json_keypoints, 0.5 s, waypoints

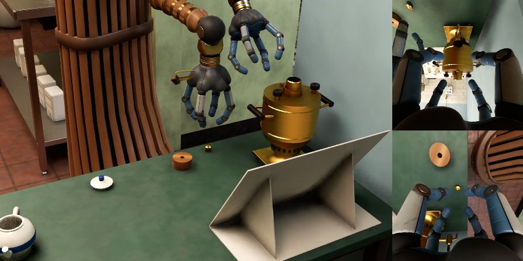R 475 -111 125, -1 1 -100, -33 94 1, 56, tips 0 -37 179, 38 0 179, 0 38 179, -38 0 179. L 527 80 269, 66 -32 -68, -14 84 -53, 95, tips 0 57 179, 57 0 178, 0 -57 179, -57 0 179. Base. Camera 1418 -1289 908, -56 67 -48, 76 65 3
{"right": {"points": [475.9, -111.9, 245.5, 487.6, -147.0, 125.1, 462.1, -75.2, 125.8], "thumb": [0.0, -37.4, 178.6], "index": [37.6, -0.1, 178.7], "middle": [-0.4, 38.4, 178.8], "ring": [-38.2, -0.2, 178.6]}, "left": {"points": [447.8, 118.4, 349.9, 519.6, 128.5, 238.4, 535.2, 32.2, 298.8], "thumb": [0.0, 57.3, 178.7], "index": [57.1, 0.1, 178.3], "middle": [-0.1, -57.1, 178.6], "ring": [-57.1, 0.0, 178.6]}, "base": [0.0, 0.0, 0.000]}

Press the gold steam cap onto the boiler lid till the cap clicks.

{"right": {"points": [475.1, -103.7, 178.3, 487.7, -139.6, 58.2, 462.1, -67.4, 58.4], "thumb": [0.0, -37.1, 178.5], "index": [38.3, 0.0, 178.4], "middle": [-1.0, 38.6, 178.7], "ring": [-38.1, -0.1, 178.6]}, "left": {"points": [447.9, 119.1, 349.4, 519.8, 129.1, 237.9, 535.4, 32.8, 298.4], "thumb": [0.0, 57.4, 178.6], "index": [57.2, 0.1, 178.3], "middle": [-0.1, -57.7, 178.5], "ring": [-57.2, 0.0, 178.5]}}
